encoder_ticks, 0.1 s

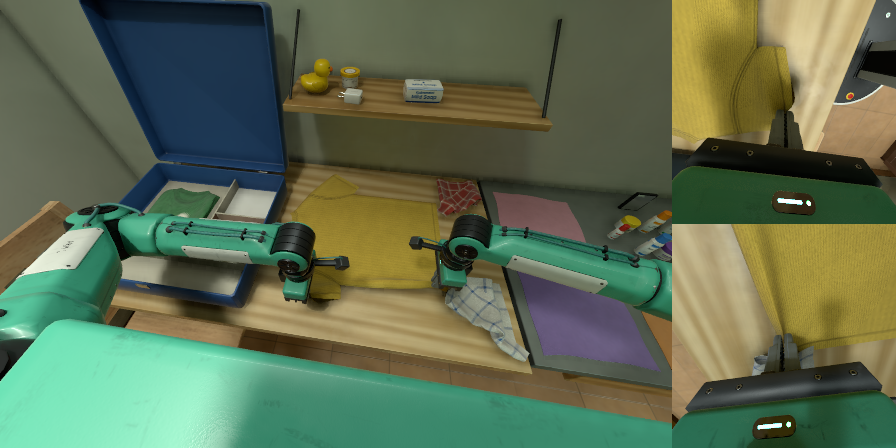R joints 64 51 -90 119 66 -81 -20, 455 -209 35, 0 1 -100, 100 0 0, 3. L joints 58 41 -87 131 60 -92 -1, 365 126 56, 0 0 -100, -100 0 0, 2. Torso joints 645. Base. Head 9 52. Camera 129 11 650, 61 9 -78, 15 -99 0
2779,2627,1028,3407,2798,1129,1826,3,2710,2511,1063,3542,2733,997,2038,2,645,0,0,2048,2147,2634

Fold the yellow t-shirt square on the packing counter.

2789,2626,1035,3405,2809,1121,1821,0,2734,2510,1085,3541,2773,980,2031,0,645,0,0,2048,2145,2634
